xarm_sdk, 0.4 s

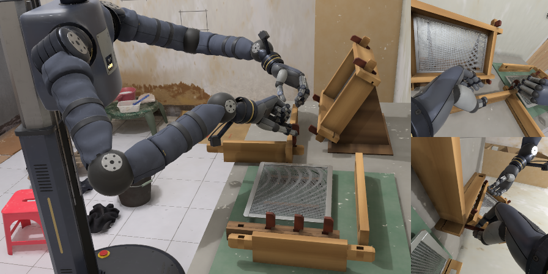R 615 -166 916, 86 -11 -50, 16 99 5, 0, tips 16 37 125, 16 55 126, 7 45 64, -10 42 57, -21 41 53. L 631 11 939, -17 -80 -57, -98 21 0, 24, tips 15 -28 124, 21 -67 125, 4 -67 125, -13 -67 122, -28 -69 109. Camera 472 -1287 1413, -7 91 -41, 100 4 -8
right.set_servo_cartesian([615.1, -165.8, 916.1, 173.9, 59.8, 165.5])
right.set_gripper_position(0)
right.move_thumb(15.5, 37.4, 124.6)
right.move_index(16.0, 55.5, 126.4)
right.move_middle(6.5, 44.6, 64.4)
right.move_ring(-10.0, 42.2, 57.3)
right.move_little(-21.4, 40.8, 52.5)
left.set_servo_cartesian([630.8, 10.7, 938.9, -179.9, -55.0, -102.2])
left.set_gripper_position(213)
left.move_thumb(15.1, -27.6, 124.1)
left.move_index(20.7, -66.8, 125.4)
left.move_middle(4.4, -66.5, 125.2)
left.move_ring(-12.6, -67.0, 121.6)
left.move_little(-27.5, -69.2, 108.9)

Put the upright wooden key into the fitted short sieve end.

right.set_servo_cartesian([616.2, -167.0, 913.5, 174.0, 59.8, 165.6])
right.move_thumb(16.2, 45.3, 121.8)
right.move_index(17.4, 46.5, 123.4)
right.move_middle(6.5, 44.6, 64.3)
right.move_ring(-10.4, 41.7, 57.4)
right.move_little(-20.8, 40.7, 52.7)
left.set_servo_cartesian([630.9, 10.7, 938.8, -180.0, -55.0, -102.1])
left.set_gripper_position(212)
left.move_thumb(15.0, -27.1, 124.1)
left.move_index(20.7, -66.7, 125.4)
left.move_ring(-12.6, -67.4, 121.6)
left.move_little(-27.6, -69.4, 108.9)
